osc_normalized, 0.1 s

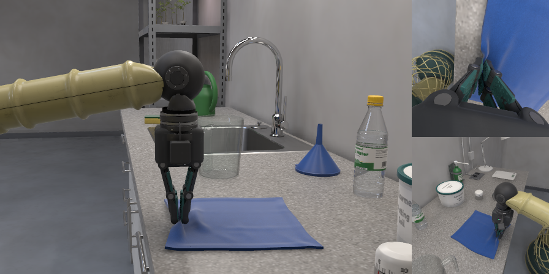R 495 -537 30, 0 0 -100, -11 -99 0, 4. Camera -244 -425 298, 96 -21 -18, -21 -98 1

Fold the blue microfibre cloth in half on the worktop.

[-0.006, -0.045, 0.060, 0.030, 0.002, 0.001, 1.00]
